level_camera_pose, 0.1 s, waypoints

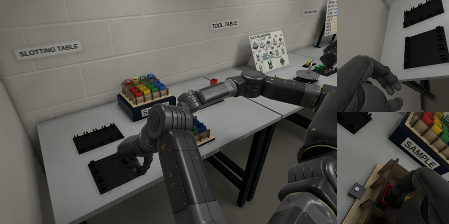R 3 564 735, 0 100 0, -53 0 85, 4, tips 15 39 123, 23 57 125, 6 58 125, -10 42 56, -22 42 51. L -84 432 406, 0 100 0, 87 0 -49, 10, tips 15 -34 125, 24 -59 125, 6 -59 126, -10 -40 66, -21 -39 60. Base. Camera 634, -1 53 85, 100 1 0
R501641434500600500447500585004t500500500i500500500m500500500r500500500l500500500 L479608352500600500587500451010t500500500i500500500m500500500r500500500l500500500 B500500500

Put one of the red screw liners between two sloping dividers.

R501641434499600501447499585007t500496501i500501500m500501500 L479608351500600500587500451010m501500500 B500499501
